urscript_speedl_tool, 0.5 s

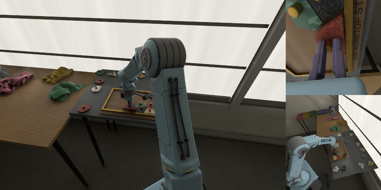R -74 557 576, -1 100 0, -11 0 -99, 12. Base. Head -27 40. Camera 1446, 0 64 77, 100 0 0

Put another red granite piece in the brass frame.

speedl(in_tool([0.007, 0.004, 0.021, 0.00, 0.00, 0.00]), a=5)
rq_move(230)
set_base([0.000, 0.000, 0.000])
set_head([0.00, 0.00])
